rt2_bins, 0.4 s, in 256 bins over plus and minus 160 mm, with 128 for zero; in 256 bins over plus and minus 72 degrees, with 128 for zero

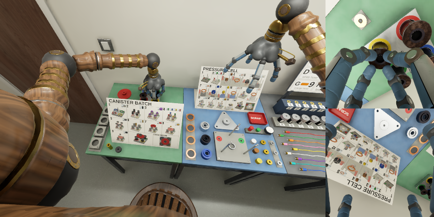R 751 -214 1236, 0 0 -100, 0 100 0, 195, tips 0 -110 179, 109 0 179, 0 109 179, -109 0 179. L 709 277 949, 1 0 -100, -30 95 0, 26, tips 0 23 180, 23 2 180, 2 -23 180, -22 0 180. Base. Camera 108 23 1715, 54 18 -82, 31 -95 0

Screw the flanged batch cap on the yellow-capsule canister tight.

0 128 128 128 128 128 128 0 128 128 128 128 128 128 128 128 128 128 128 128 128 128 128 128 128 201 226 128 127 128 126 127 127 126 130 126 129 128 127 128 128 128
